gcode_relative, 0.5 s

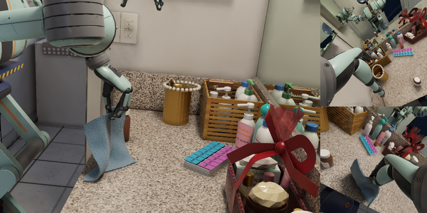R 401 6 163, -14 1 -99, 99 0 -14, 0, tips 14 38 125, 21 51 126, 4 51 126, -13 47 122. L 427 329 428, 0 0 -100, -100 0 0, 96, tips 15 12 123, 21 -106 124, 4 -106 125, -13 -107 122. Camera 553 -935 514, -3 95 -32, 100 6 8

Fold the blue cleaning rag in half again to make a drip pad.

T1 G91 G1 X4.1 Y-0.3 Z37.1 A0.1 B1.4 C0.0 S0.0
